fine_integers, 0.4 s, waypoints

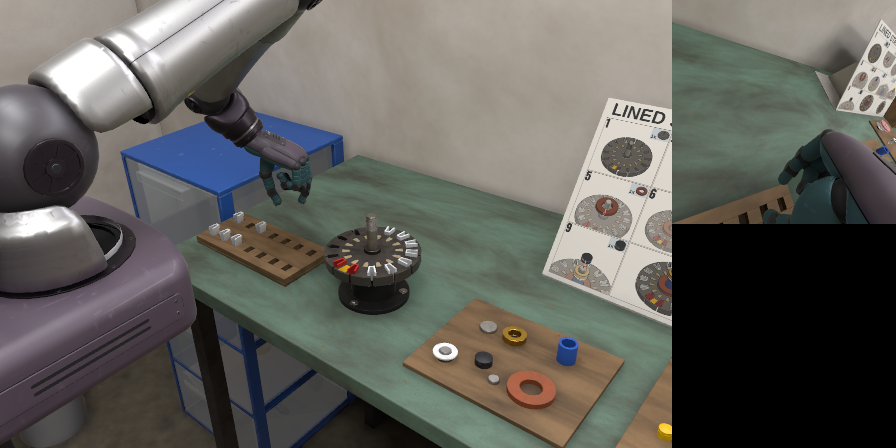R 539 197 103, 0 -1 -100, 70 -72 0, 16, tips 15 25 125, 15 68 126, 6 44 74, -10 40 66, -22 39 60. Base. Camera -128 -538 592, 64 60 -48, 66 -75 -6
53924,19680,10335,29069,11808,-98,1614,1528,2493,12452,1502,6849,12573,645,4366,7424,-982,3998,6614,-2160,3880,5978,0,0,0

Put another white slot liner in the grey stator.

53070,24645,8696,24714,19401,-15,1621,1498,2467,12468,1486,6813,12569,638,4409,7398,-991,3987,6566,-2142,3874,5982,4,5,0
